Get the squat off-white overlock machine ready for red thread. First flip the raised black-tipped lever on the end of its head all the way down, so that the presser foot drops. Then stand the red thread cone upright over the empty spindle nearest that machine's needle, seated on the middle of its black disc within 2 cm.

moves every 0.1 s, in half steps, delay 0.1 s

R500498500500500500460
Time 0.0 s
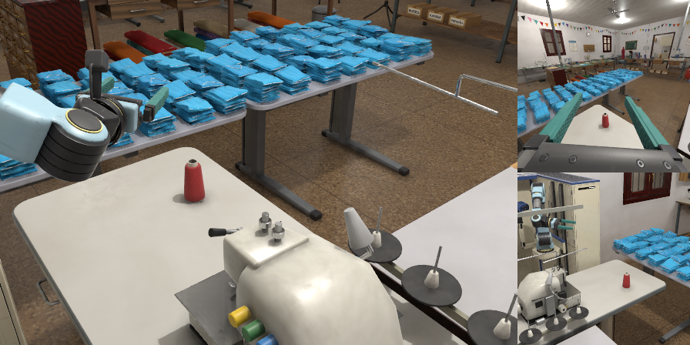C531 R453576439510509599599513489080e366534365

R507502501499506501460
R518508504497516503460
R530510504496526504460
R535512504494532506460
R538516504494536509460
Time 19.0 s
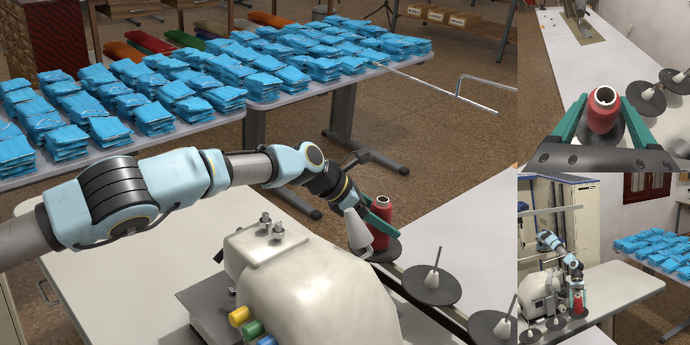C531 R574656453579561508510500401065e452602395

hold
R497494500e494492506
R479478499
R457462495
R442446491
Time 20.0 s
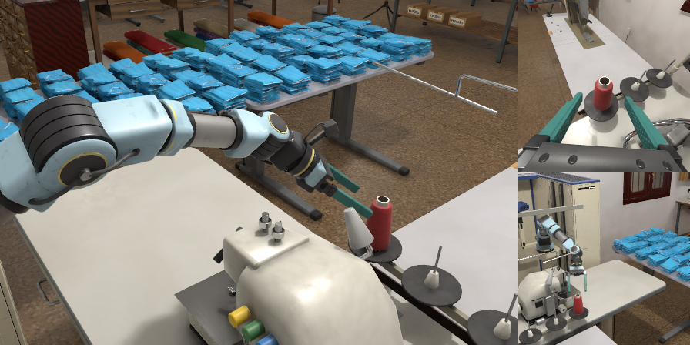C531 R555639451579561508510500401080e440575389

R467472496
R480482497
hold
R496496499
hold
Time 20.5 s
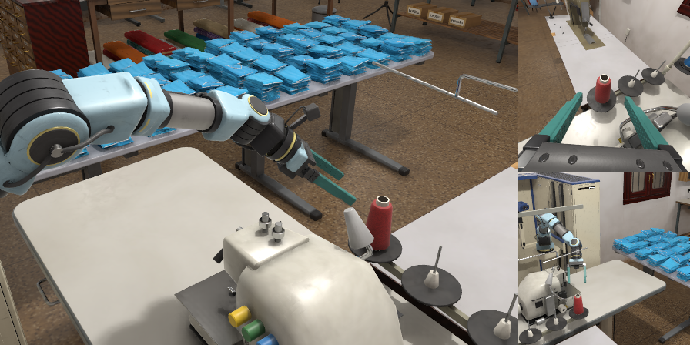C531 R547632450579561508510500401080e434568386

R499498499
hold
hold
R500498500
hold
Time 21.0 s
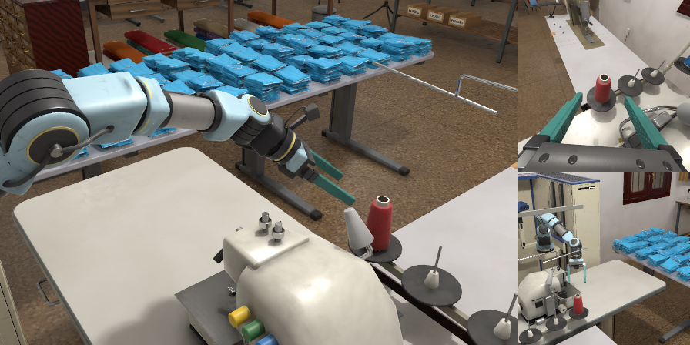C531 R547632450579561508510500401080e434568386

hold
hold
hold
hold
hold
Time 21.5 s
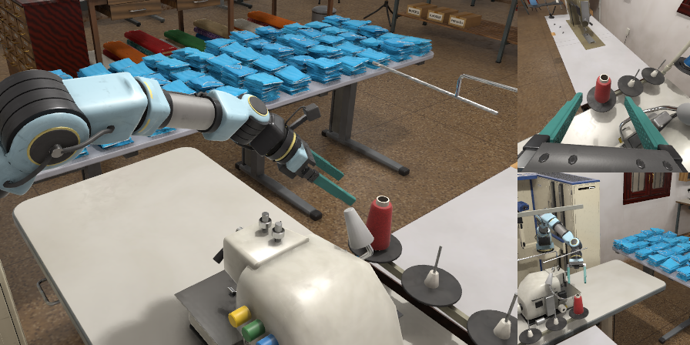C531 R547632450579561508510500401080e434568386

done
